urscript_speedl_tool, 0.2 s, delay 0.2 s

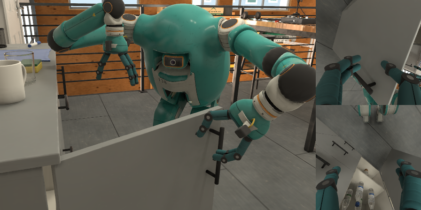R -142 251 958, 0 100 0, 90 0 -44, 126, tips 0 -75 146, 12 74 147, -12 74 147. L 134 312 589, -57 75 35, -65 -66 38, 46, tips 0 38 146, 12 -25 147, -12 -25 147. Camera 1088, 1 34 94, 100 -2 0

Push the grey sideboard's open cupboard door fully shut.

speedl(in_tool([0.000, 0.000, 0.000, 0.00, 0.00, 0.00]), a=5) # right
rq_move(0) # right
set_thumb([0.000, 0.000, 0.000]) # right
set_index([0.000, 0.000, 0.000]) # right
set_middle([0.000, 0.000, 0.000]) # right
speedl(in_tool([-0.046, 0.104, 0.121, -0.02, 0.19, 0.07]), a=5) # left
rq_move(227) # left
set_thumb([0.000, -0.048, -0.005]) # left
set_index([0.000, 0.003, -0.004]) # left
set_middle([0.000, 0.003, -0.004]) # left
